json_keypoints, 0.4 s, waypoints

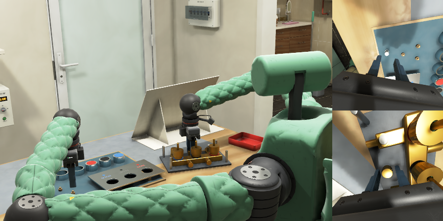R 577 -274 26, 0 0 -100, -74 68 0, 41. L 709 271 88, 0 0 -100, 74 -68 0, 35. Camera -335 1214 737, 55 -79 -29, -83 -56 -3
{"right": {"points": [577.2, -274.2, 146.1, 599.6, -295.0, 26.1, 554.7, -253.7, 26.1]}, "left": {"points": [709.0, 270.8, 207.8, 729.4, 251.9, 87.8, 688.5, 289.4, 87.8]}}

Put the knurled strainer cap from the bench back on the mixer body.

{"right": {"points": [576.9, -273.9, 146.5, 584.9, -281.4, 26.5, 569.7, -267.0, 26.4]}, "left": {"points": [708.7, 270.2, 207.6, 729.2, 251.6, 87.6, 687.8, 288.4, 87.6]}}
